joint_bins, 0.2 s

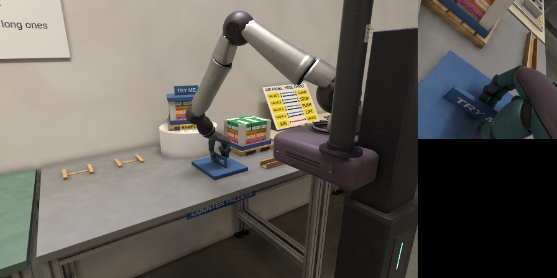R joints -35 57 -8 90 -30 57 141, 503 123 866, 0 0 -100, 0 -100 0, 25, tips 15 27 125, 24 67 125, 6 67 126, -10 40 66, -21 39 59. Torso joints 757. Base. Camera -390 695 1275, 82 -48 -29, -51 -86 -3

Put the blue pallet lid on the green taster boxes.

128 128 128 128 128 128 128 40 128 129 128 128 128 128 128 126 128 128 128 128 128 128 128 128 128 128 128
